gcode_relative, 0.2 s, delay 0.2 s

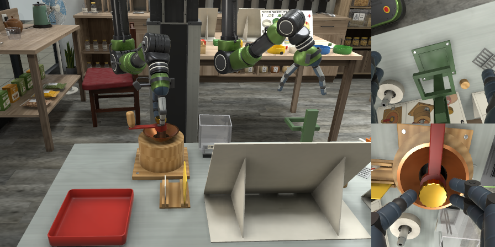R 459 -57 924, 0 0 -100, -99 -15 0, 42, tips 0 -30 145, 12 29 147, -12 29 146. L 365 448 990, 0 0 -100, 36 93 0, 126, tips 0 75 145, 12 -74 147, -12 -74 147. Base. Camera 1419 -37 1356, -90 6 -43, 6 100 1

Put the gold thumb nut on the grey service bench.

T1 G91 G1 X-0.4 Y-0.3 Z-0.2 A-0.2 B-0.1 C-18.6 S42.0
